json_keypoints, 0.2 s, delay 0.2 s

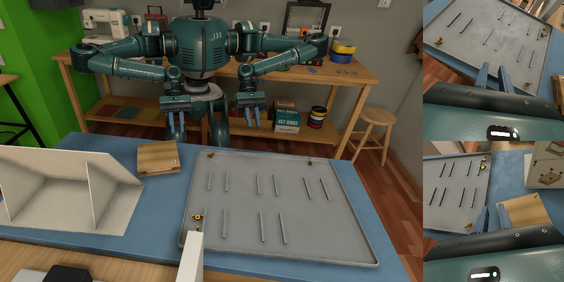R 463 -142 143, 75 -1 -66, -1 -100 0, 22. L 459 142 139, 74 0 -67, -1 -100 0, 22. Base. Camera 1188 -168 620, -79 16 -59, 18 98 3
{"right": {"points": [372.8, -141.1, 222.6, 462.8, -120.8, 143.1, 462.5, -162.6, 143.2]}, "left": {"points": [369.6, 142.4, 219.7, 458.6, 120.9, 139.2, 458.8, 163.2, 139.3]}, "base": [0.0, 0.0, 0.000]}

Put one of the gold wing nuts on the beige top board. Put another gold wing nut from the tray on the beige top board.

{"right": {"points": [371.7, -142.7, 222.8, 461.9, -122.3, 143.5, 461.7, -164.0, 143.5]}, "left": {"points": [368.7, 140.7, 220.4, 457.8, 119.4, 140.0, 458.0, 161.7, 140.2]}, "base": [2.9, 4.0, 0.016]}
